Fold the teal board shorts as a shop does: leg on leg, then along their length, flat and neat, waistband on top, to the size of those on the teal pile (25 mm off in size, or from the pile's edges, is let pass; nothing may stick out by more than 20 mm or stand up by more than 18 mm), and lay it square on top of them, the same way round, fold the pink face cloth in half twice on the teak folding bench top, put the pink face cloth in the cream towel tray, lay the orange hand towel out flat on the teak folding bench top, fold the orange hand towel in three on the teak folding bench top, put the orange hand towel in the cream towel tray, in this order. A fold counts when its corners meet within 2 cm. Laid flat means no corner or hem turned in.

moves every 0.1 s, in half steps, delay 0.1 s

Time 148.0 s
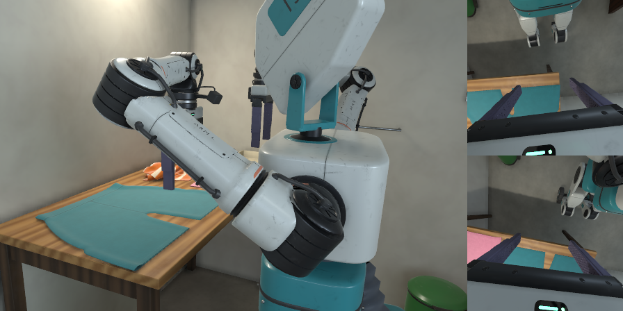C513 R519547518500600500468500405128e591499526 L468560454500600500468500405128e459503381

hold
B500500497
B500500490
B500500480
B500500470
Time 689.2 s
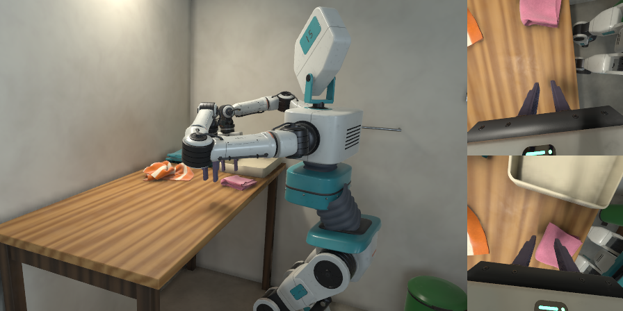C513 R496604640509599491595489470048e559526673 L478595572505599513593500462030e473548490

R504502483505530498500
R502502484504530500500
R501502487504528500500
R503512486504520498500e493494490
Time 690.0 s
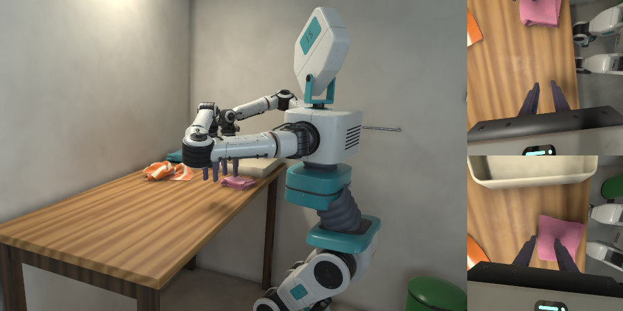C513 R497610634508599494580490441048e557524670 L478595572505599513593500462030e473549490

R500524500
R500516500
R500510500
hold
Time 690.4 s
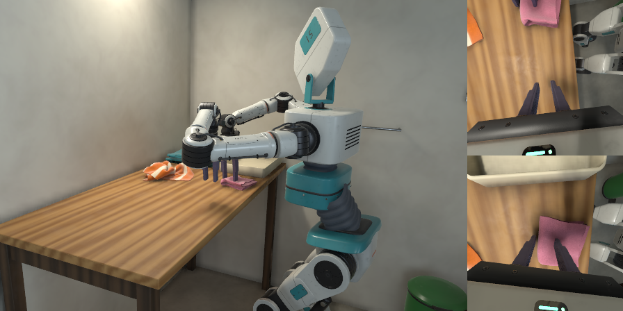C513 R497614634508599494580490441048e556527670 L478595572505599513593500462030e473548490

R500504500
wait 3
R500504500
hold
hold
R500506500500500500496
hold
R502504499500500500491
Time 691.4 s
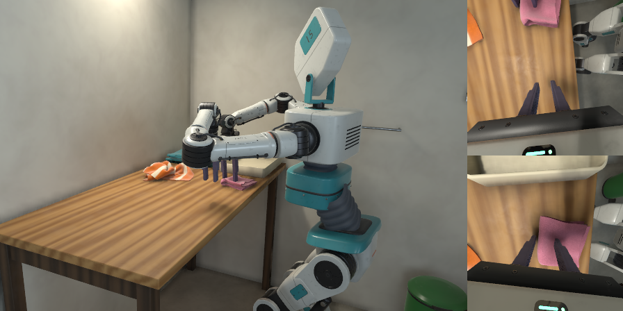C513 R497615634508599494580489442048e556527670 L478595572505599513593500462030e473548490

R504504498
R502504499503500501494
R504504498
R504504498500500500496
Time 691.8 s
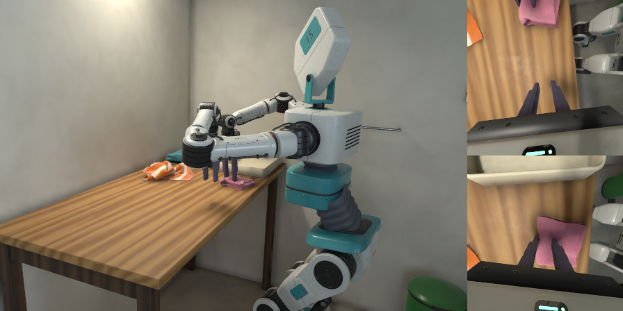C513 R497614633508599494580490442034e556527670 L478595572505599513593500462030e473548490

R504504498
R502504499500500500495
R504504498
R504504498501500502494
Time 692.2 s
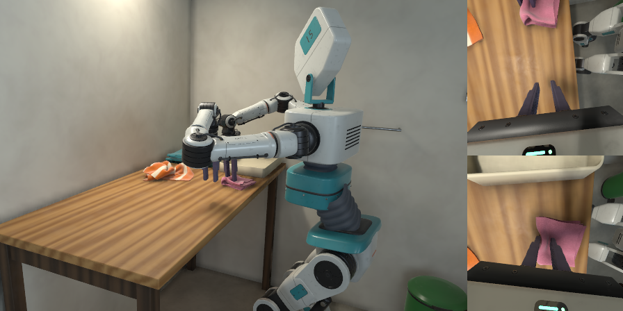C513 R498614633509599494580489442026e556527670 L478595572505599513593500462030e473548490

R505504498
R505504498500500500495
hold
R505504498502500499493
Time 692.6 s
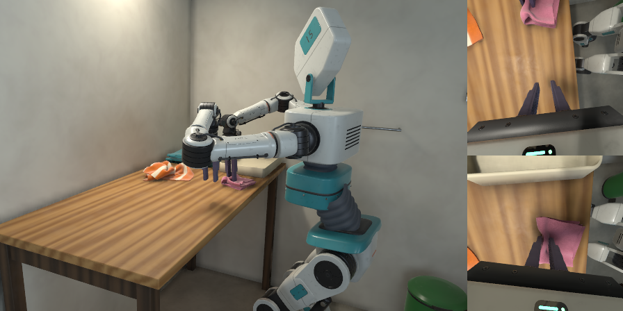C513 R498614632508599494580490442018e557526670 L478595572505599513593500462030e473548490

R507506497
R505506498499500498493
R505504498499500498493
R507506497500500500494
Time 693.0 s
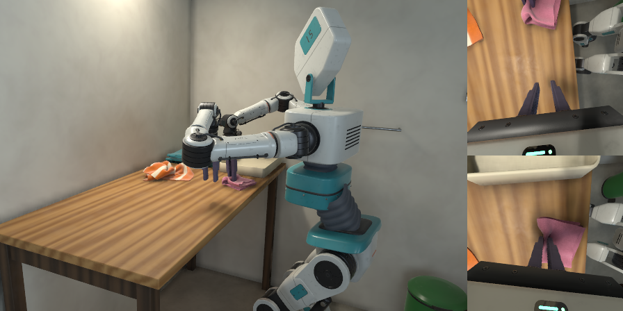C513 R499614632508599494580490441011e557526670 L478595572505599513593500462030e473548490

R507504497500500500494
R507504497499500498495
R505504498499500498495
R504504498500500500495
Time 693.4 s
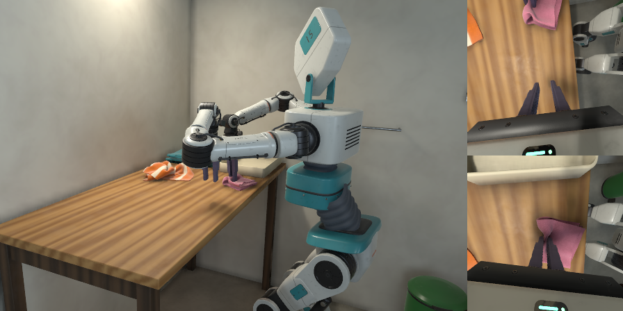C513 R500614631508600494581490442010e557525671 L478595572505599513593500462030e473548490

hold
hold
R503502501498500496500
R501498502498500495500
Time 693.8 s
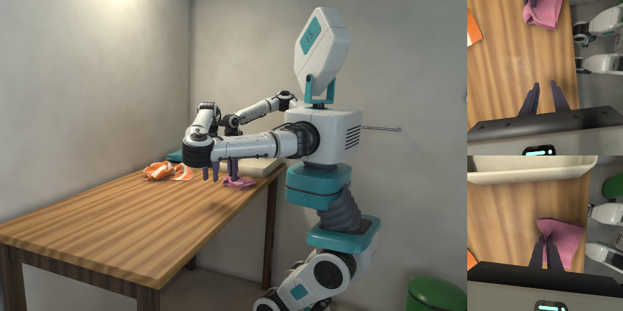C513 R500614631507600494581491442009e557525671 L478595572505599513593500462030e473548490

R498492501496502491500
R496484502493500488500
R498474501490500487500
R501468502489500485500
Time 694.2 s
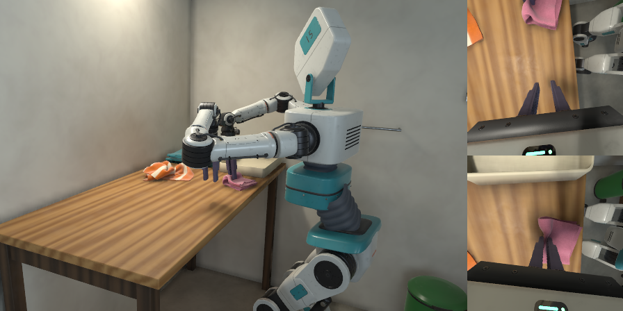C513 R500612631514599491580483442009e556527670 L478595572505599513593500462030e473549490

R503464501491498484500
R505464498492498486500
R509462496493498488500
R514460496493498490500
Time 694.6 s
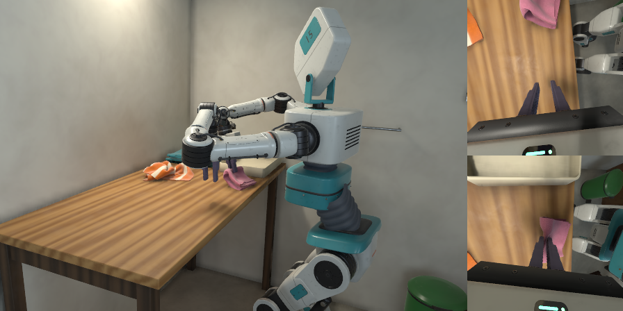C513 R500603631525595483578470445009e554527667 L478595572505599513593500462030e473548490

R515460495493498490500
R515462495493498488500
R515464495493496490500
R515466495494496492500
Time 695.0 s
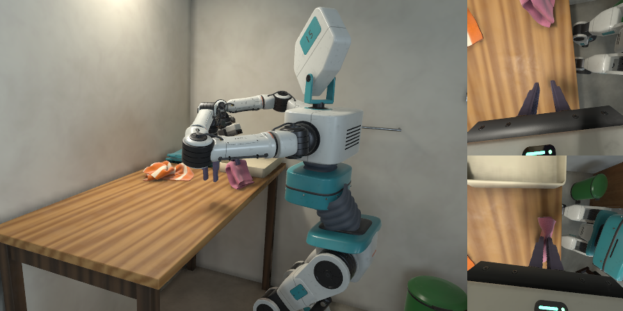C513 R504594630532592479576461448009e553525666 L478595572505599513593500462030e473548490

R519468498495496493500
R522468501498494495500
R525468502498494496500
R528468503498494496500
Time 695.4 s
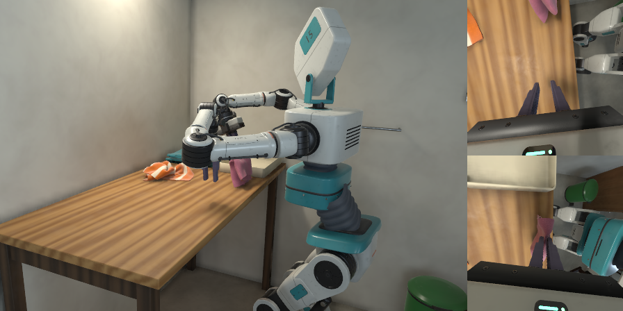C513 R508587630537590478576457452009e555523667 L478595572505599513593500462030e473548490

R529470507498494496500
R529472507498496496500
R531474506496496495500e519478509
R534476507496494495500e520470506
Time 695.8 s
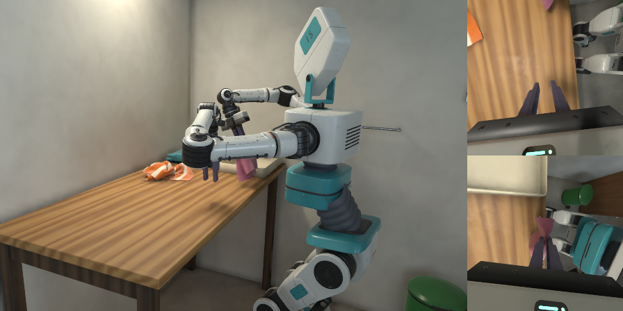C513 R514580631539589478577455455009e559519669 L478595572505599513593500462030e473548490

R533478510498494496500e521476508
R531482511498494496500
R530484513498494496500
R531486515
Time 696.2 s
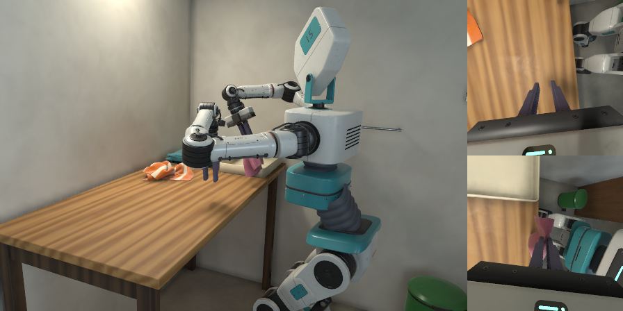C513 R522576633542588479578453459009e564514672 L478595572505599513593500462030e473548490

R530488518500496500500
R530490518500494500500e527484512
R525492517e522480506
R520494515499498498500e519484505
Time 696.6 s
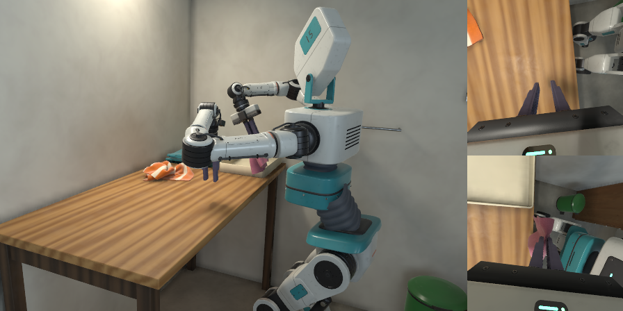C513 R528573637543588480579453461009e569512675 L478595572505599513593500462030e473548490

R516496511e512490503
R509498507499498498500
hold
R500500500500498500500
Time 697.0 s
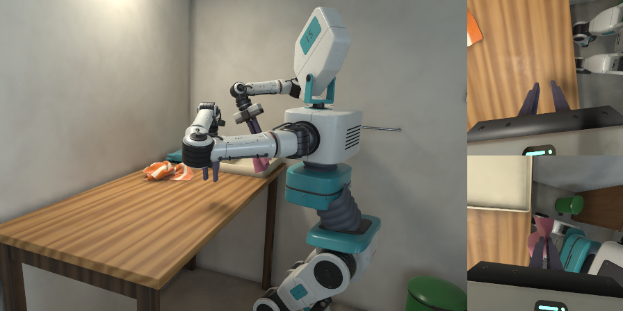C513 R531573639544588480579452462009e573509676 L478595572505599513593500462030e473548490

hold
hold
hold
B508500500
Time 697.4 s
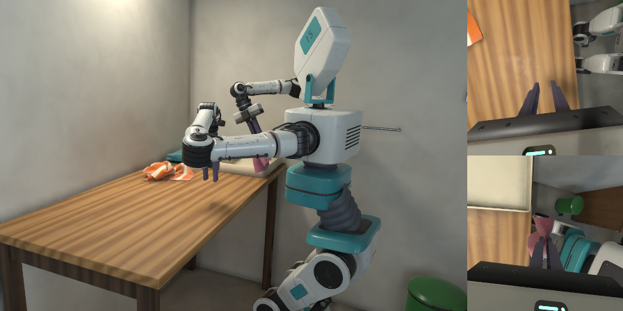C513 R531573639543588481580453462009e573509676 L478595572505599513593500462030e473548490

B523500500
R497502503 B538500500
B546500500
B544500500
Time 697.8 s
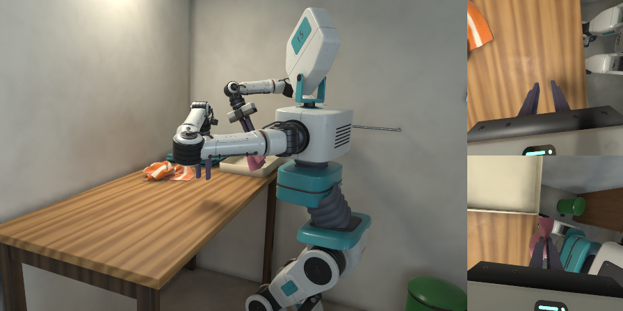C513 R521573646543588481580453462009e565509681 L468595578505599513593501462030e465548495

B533500501
B516500501
hold
hold
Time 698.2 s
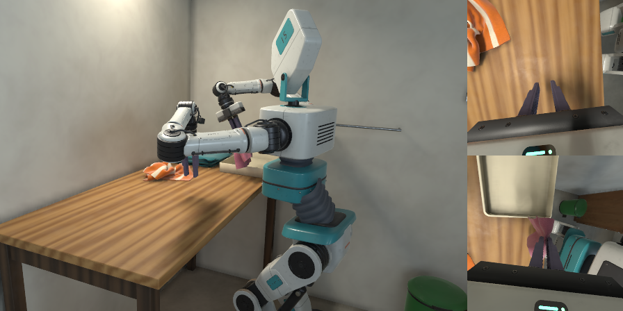C513 R511573653544588480579452463009e553509690 L458596585505599513593500462030e453548504

hold
hold
hold
L500500500
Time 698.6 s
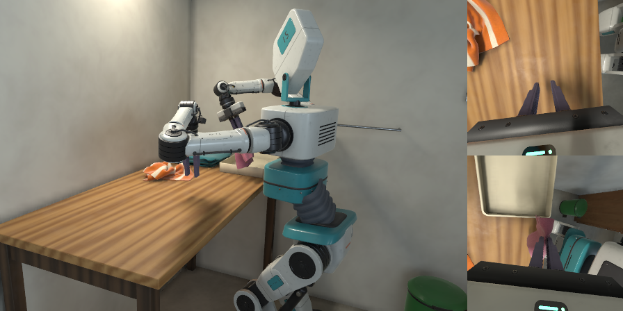C513 R512573652543588481580453462009e553509689 L459595585505599513593500462030e454548503

hold
hold
hold
hold
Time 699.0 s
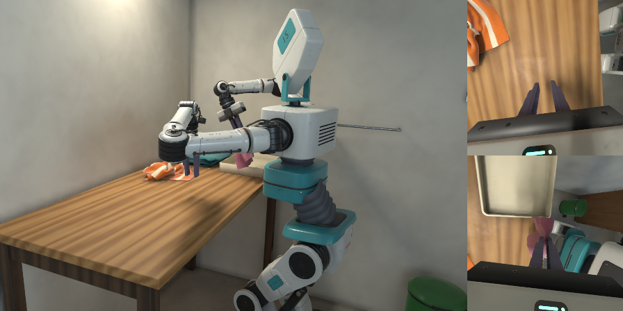C513 R512573653543588481580452462009e553509689 L459595585505599513593500462030e454548503

hold
hold
hold
hold
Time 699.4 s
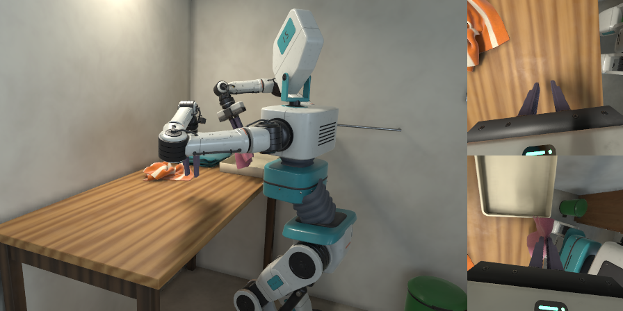C513 R511573653543588481580452462009e553509689 L459595585505599513593500462030e454548503

hold
hold
hold
hold
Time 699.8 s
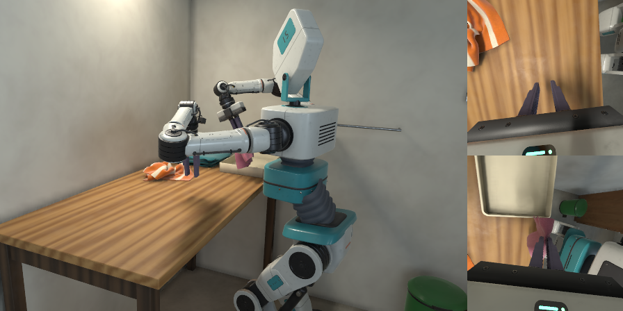C513 R511573653543588481580452462009e553509689 L459595585505599513593500462030e454548503

hold
hold
R504498505
R507498512
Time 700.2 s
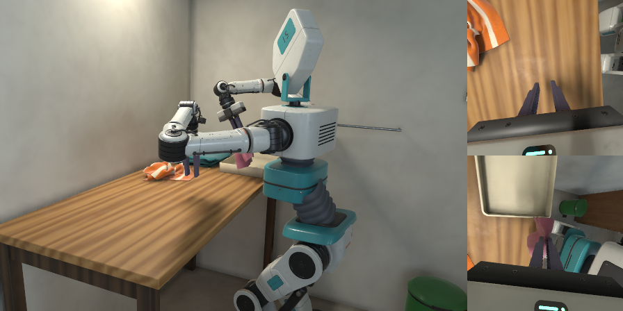C513 R512573653543588481580452462009e553509689 L459595585505599513593500462030e454548503

R513498520
R518496527500498500500
R525496537501498502500
R530496544499498503500
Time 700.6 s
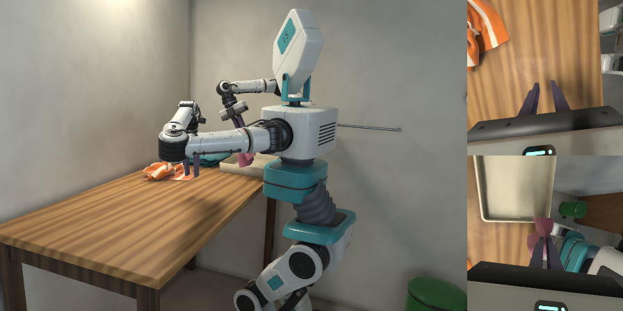C513 R514572657543588481580453463009e557509692 L459595585505599513593500462030e454548503

R533498547
R534500548500498500500
R534500548
R535502550501496502500
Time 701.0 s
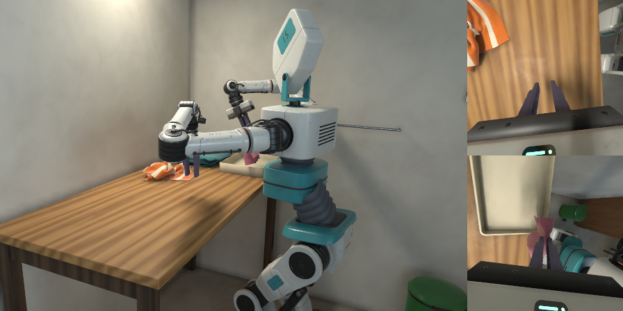C513 R522572668542589481581454464009e566510697 L459595585505599513593500462030e454548503

R537506554
R537510554
R534514548503498501500
R531518541
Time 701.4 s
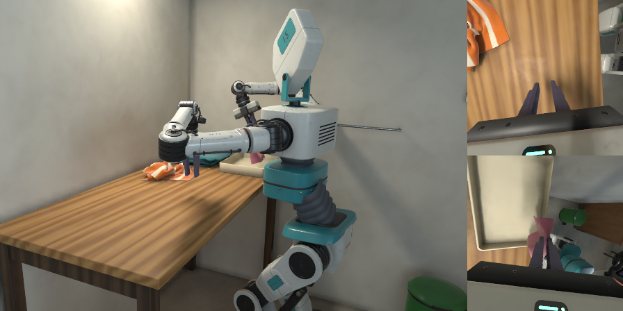C513 R530573680541589482582455465009e576513702 L459595585505599513593500462030e454548503

R524524531500496500500
R516534521
R511538515
R508538509500498500500e509508505
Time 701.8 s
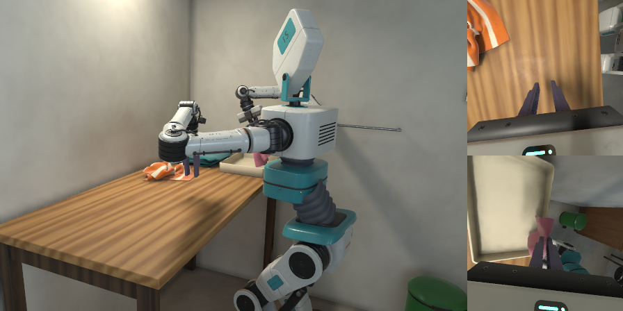C513 R535580686541590483583456466009e582517705 L459595585505599513593500462030e454548503

R504528505
R500518500501498502500
R500510500
hold
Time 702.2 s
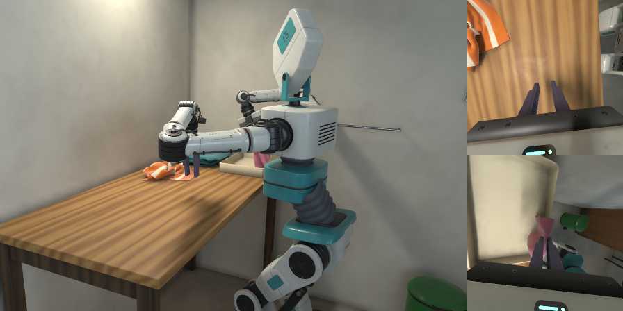C513 R536585687541590484583456466009e583518705 L459595585505599513593500462030e454548503

hold
hold
hold
hold
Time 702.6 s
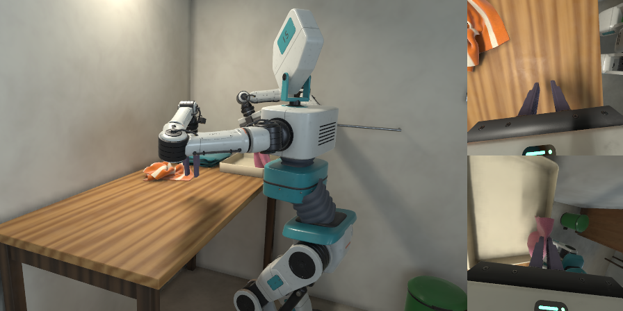C513 R536586687540590484583456466009e583518705 L459595585505599513593500462030e454548503

hold
hold
hold
R498504501
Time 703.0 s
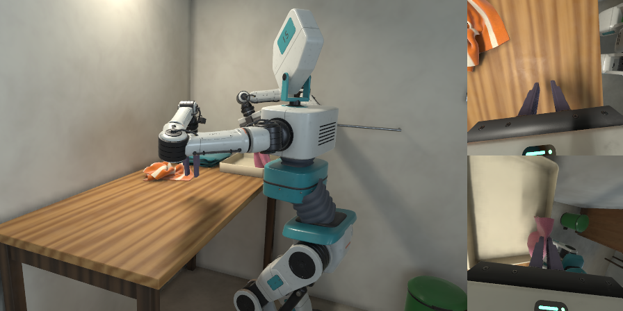C513 R536586687540590484583456466009e583518705 L459595585505599513593500462030e454548503

R496508502
R495514502
R492518501
R486520504
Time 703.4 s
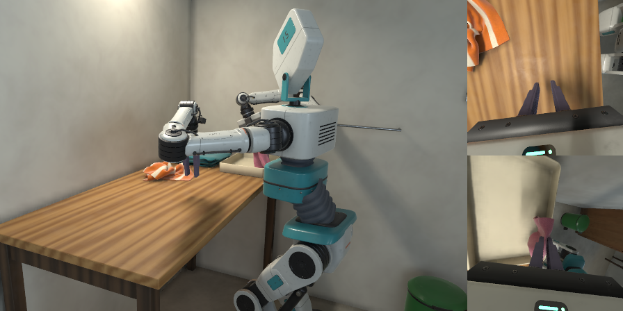C513 R535588687541590484583456466009e582519706 L459595585505599513593500462030e454548503

R479520507
R474518509
R469516514
R467516514
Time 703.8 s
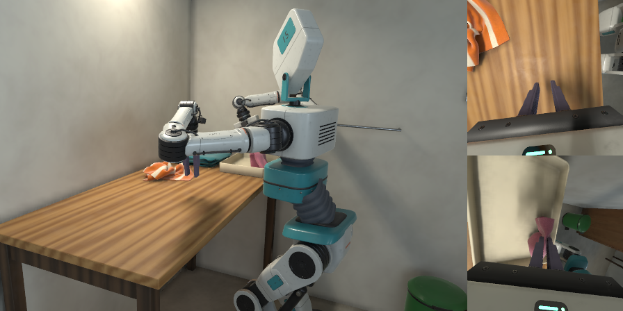C513 R530592689541590483583456466009e578521705 L459595585505599513593500462030e454548503

R468514512500498500500
R468514512499498498500
R468514512
R473516512499500498500
